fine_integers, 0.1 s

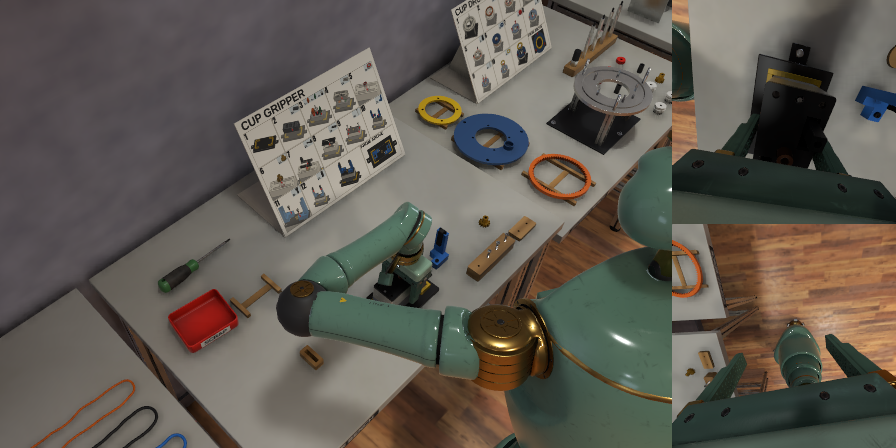R 330 -359 233, 0 0 -100, -77 -64 0, 110. L 399 263 45, 1 0 -100, 86 50 1, 66. Base. Camera -325 598 1184, 62 -17 -76, -26 -97 0
32990,-35948,23252,-28478,13258,55,11000,39872,26296,4535,15614,27184,58,6595,0,0,0

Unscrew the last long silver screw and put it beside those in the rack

32992,-35961,23257,-28476,13257,61,11000,39925,26343,5092,15595,27165,67,6595,-13,2,1
